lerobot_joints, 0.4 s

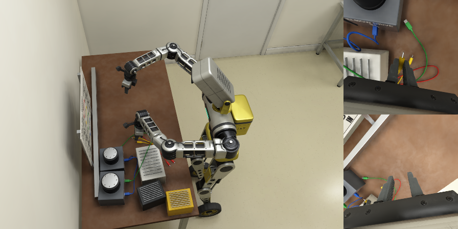R joints 109 52 -103 84 -87 88 -120, 527 -329 288, 15 -9 -98, -48 -87 0, 33. L joints 86 -4 -99 66 -103 80 -112, 505 -66 141, 21 6 -97, -6 -99 -8, 12. Torso joints 482. Base. Camera 508 894 1704, -13 -57 -81, -99 16 5
{"right_j1.pos": 108.8, "right_j2.pos": 51.8, "right_j3.pos": -103.4, "right_j4.pos": 84.3, "right_j5.pos": -87.5, "right_j6.pos": 87.8, "right_j7.pos": -119.6, "right_grip.pos": 30, "left_j1.pos": 86.2, "left_j2.pos": -4.1, "left_j3.pos": -99.4, "left_j4.pos": 65.5, "left_j5.pos": -102.8, "left_j6.pos": 79.5, "left_j7.pos": -111.9, "left_grip.pos": 11, "t1.pos": 482.2, "forward.pos": 0.0, "left.pos": 0.0, "turn_left.pos": 0.0}

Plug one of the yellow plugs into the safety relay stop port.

{"right_j1.pos": 108.9, "right_j2.pos": 51.8, "right_j3.pos": -103.4, "right_j4.pos": 84.4, "right_j5.pos": -87.5, "right_j6.pos": 87.8, "right_j7.pos": -119.6, "right_grip.pos": 30, "left_j1.pos": 90.5, "left_j2.pos": -0.9, "left_j3.pos": -98.3, "left_j4.pos": 72.1, "left_j5.pos": -105.2, "left_j6.pos": 78.5, "left_j7.pos": -108.8, "left_grip.pos": 0, "t1.pos": 482.2, "forward.pos": 0.0, "left.pos": 0.0, "turn_left.pos": 0.0}
